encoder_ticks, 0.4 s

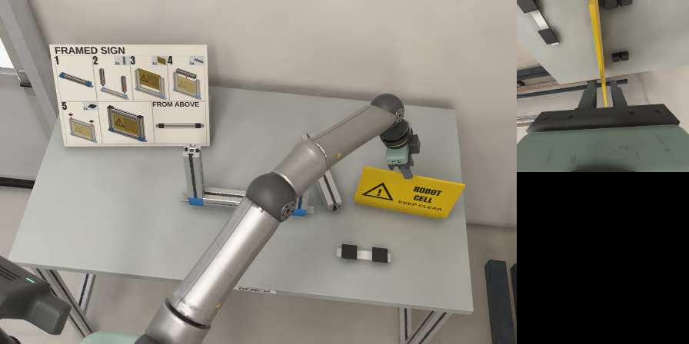R joints 31 58 -15 44 -10 65 -118, 592 -512 208, -5 -42 -90, 99 -11 0, 28. Torso joints 476. Camera -268 -197 1475, 54 4 -84, 10 -99 2
2402,2710,1879,2553,1938,2789,701,28,476

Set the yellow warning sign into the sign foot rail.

2417,2747,1884,2538,1938,2763,694,28,476
